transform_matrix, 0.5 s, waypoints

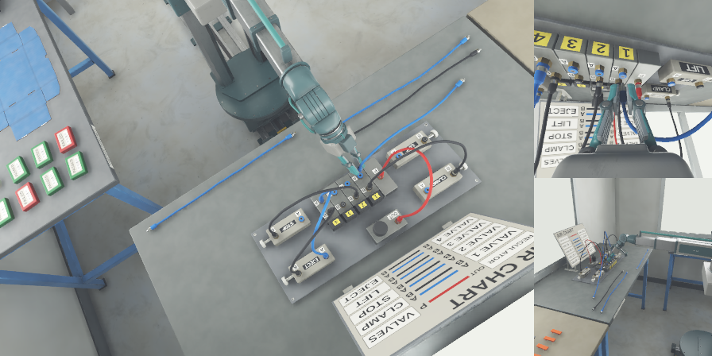R 893 -12 99, 55 15 -82, -27 96 0, 12. Base. Camera 1158 -243 1066, -36 1 -93, 51 84 -19
matrix: -0.793 -0.267 0.548 0.893 -0.222 0.964 0.148 -0.012 -0.567 -0.004 -0.823 0.099; gripper: 0.012
base: 0.000 0.000 0.000

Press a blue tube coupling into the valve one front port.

matrix: -0.790 -0.265 0.552 0.897 -0.218 0.964 0.151 -0.011 -0.573 -0.001 -0.820 0.094; gripper: 0.000
